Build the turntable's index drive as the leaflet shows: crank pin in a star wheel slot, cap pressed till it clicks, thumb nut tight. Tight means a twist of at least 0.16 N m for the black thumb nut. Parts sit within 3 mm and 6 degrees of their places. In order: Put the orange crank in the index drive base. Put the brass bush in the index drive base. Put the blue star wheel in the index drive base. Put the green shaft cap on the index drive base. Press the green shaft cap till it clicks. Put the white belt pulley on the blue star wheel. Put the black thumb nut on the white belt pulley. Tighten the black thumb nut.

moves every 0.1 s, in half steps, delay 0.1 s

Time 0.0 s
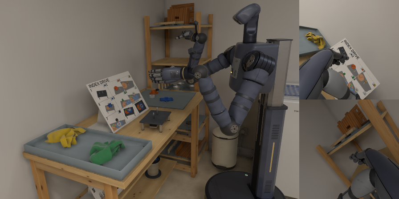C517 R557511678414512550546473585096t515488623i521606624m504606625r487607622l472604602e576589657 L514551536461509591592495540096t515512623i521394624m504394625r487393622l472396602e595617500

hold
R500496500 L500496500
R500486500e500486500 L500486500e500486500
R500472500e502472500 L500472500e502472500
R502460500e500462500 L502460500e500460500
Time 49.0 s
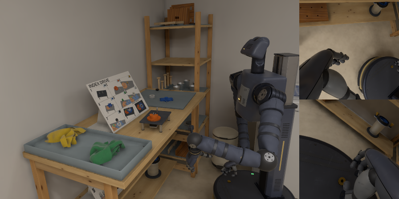C517 R637766601495598483404500527020t517522606i517572608m507543574r490540566l479539560e675664659 L563670509569564534573437472096t515512623i521394624m504394625r487393622l472396602e622641461

R500502500
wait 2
R500522500486500504500
R502542502474500506500
R502544502472500506500
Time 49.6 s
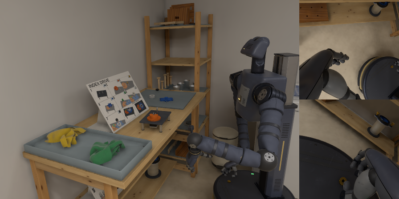C517 R637768601494598479404500527020t517522606i517572608m507543574r490540566l479539560e674664659 L563671509569564534573437472096t515512623i521394624m504394625r487393622l472396602e622641461

R502538500476500506500
R502530502482500504500
R502522502486500502500
R500514502492500502500
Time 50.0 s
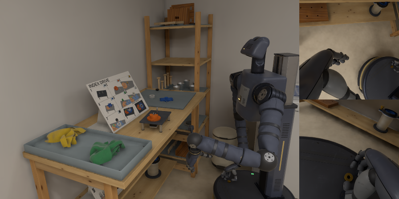C517 R638777601489592462404500527020t517522606i517572608m507543574r490540566l479539560e670666655 L563671509569564534573437472096t515512623i521394624m504394625r487393622l472396602e622641461

hold
hold
hold
L500502500
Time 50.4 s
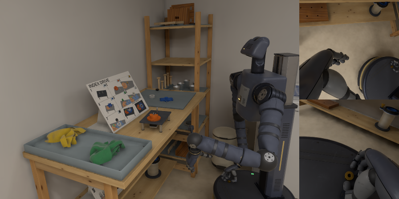C517 R638778601489591459404500527020t517522606i517572608m507543574r490540566l479539560e669667653 L563671509569564534573437472096t515512623i521394624m504394625r487393622l472396602e622641461

R500502500 L500504500
R500504500 L500506500
hold
R500502500
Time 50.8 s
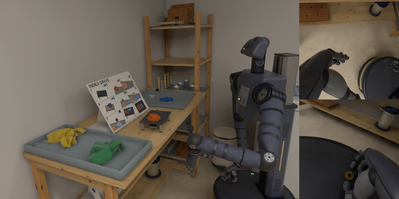C517 R638779601489591459404500527020t517522606i517572608m507543574r490540566l479539560e668667653 L563672509569564534573437472096t515512623i521394624m504394625r487393622l472396602e622641461

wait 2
Rt500502500i500498500
Rt500505500i500495500
hold
Ri501495500
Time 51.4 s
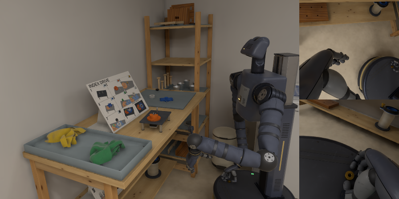C517 R638779601489591459404500527017t517524606i517569608m507543574r490540566l479539560e668667652 L563672509569564534573437472096t515512623i521394624m504394625r487393622l472396602e622641461

Ri501495500
Rt501502500i501495500
Rt500502500i500495500
Rt500503500i500495500
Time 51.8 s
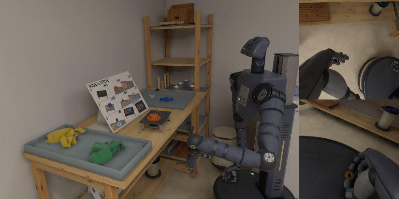C517 R638779601489591459404500527010t517528606i518563608m507543574r490540566l479539560e668667652 L563672509569564534573437472096t515512623i521394624m504394625r487393622l472396602e622641461

Rt500499500i500499500
Rt500502499i500498498m500500498r500500499l500500499
Rt501503498i501497497m500500497r500500497l500500497
R500498500t501505498i501495498m500500497
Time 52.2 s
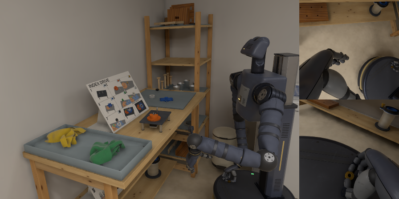C517 R638779601489591459404500527009t517528606i518561608m507543574r490540566l479539559e668667653 L563672509569564534573437472096t515512623i521394624m504394625r487393622l472396602e622641461

R500492500m500500497r500500497l501500497
R500488500t499501499i500496499m500500497r500500497l501501498
R500486498m500500497l500501498
R500482500i501497498r500501498
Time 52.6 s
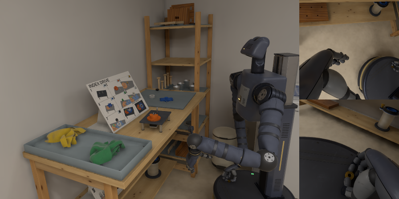C517 R638777601489591459404500527007t518530606i518561608m507543570r490540562l479539556e669667654 L563672509569564534573437472096t515512623i521394624m504394625r487393622l472396602e622641461

R500480502m500501499
R500486500
hold
hold
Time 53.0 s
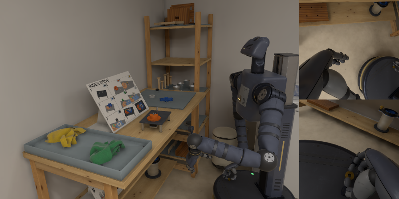C517 R638774601489591459404500527008t518530606i518561608m507544568r491541560l479540555e670665658 L563672509569564534573437472096t515512623i521394624m504394625r487393622l472396602e622641461

hold
R500498500 L500496500
R500490500 L500490500
R500482500e500484506 L500482500e500484500
R500474500e496474500 L500474500e500472500
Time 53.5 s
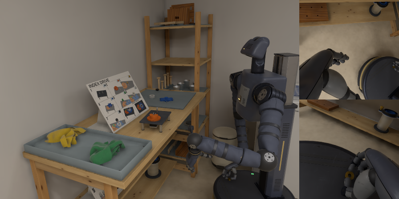C517 R638773601489591459404500527008t518530606i518561608m507544568r491541560l479540555e671665659 L563671509569564534573437472096t515512623i521394624m504394625r487393622l472396602e622641461

R500468500e498464498 L500466500e502464500
R500460500e500460500 L500462500e500462500
R500454500e502456506 L500454500e500458500
R500450500e504456508 L500450502e498458498
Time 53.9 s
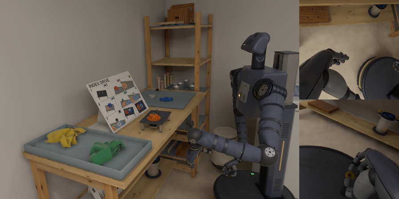C517 R638766601489591459404500527008t518530606i518561608m507544568r491541560l479540555e670658659 L563663509569564534573437472096t515512623i521394624m504394625r487393622l472396602e622634461

R500454500e504456506 L500452500e498458498
R500458500e500460502 L502460500e500460500
R500460500e500460500 L500462500e502462500
R500460500e500460500 L500460500e500460500
